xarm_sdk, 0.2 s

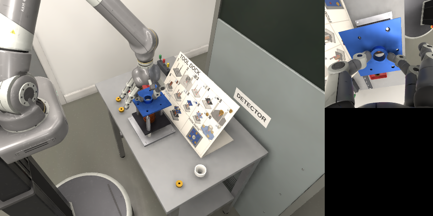R 500 23 1035, 0 0 -100, -97 24 0, 35, tips 0 -29 175, 30 99 175, 0 29 178, -30 108 171. Base. Camera 211 -651 1792, 31 58 -75, 88 -48 -1
arm.set_servo_cartesian([499.6, 22.8, 1035.4, 179.9, 0.0, -104.2])
arm.set_gripper_position(196)
arm.move_thumb(0.0, -29.5, 175.2)
arm.move_index(30.3, 98.5, 175.2)
arm.move_middle(0.0, 28.9, 177.5)
arm.move_ring(-30.3, 107.7, 170.5)
base.move(0.0, 0.0, 0.0)

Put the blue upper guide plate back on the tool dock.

arm.set_servo_cartesian([499.1, 22.7, 1032.5, 180.0, 0.1, -104.2])
arm.set_gripper_position(112)
arm.move_thumb(0.0, 5.2, 158.9)
arm.move_index(30.3, 98.2, 175.3)
arm.move_middle(0.0, -23.9, 148.7)
arm.move_ring(-30.3, 107.9, 170.7)
base.move(-0.1, 0.0, 0.0)
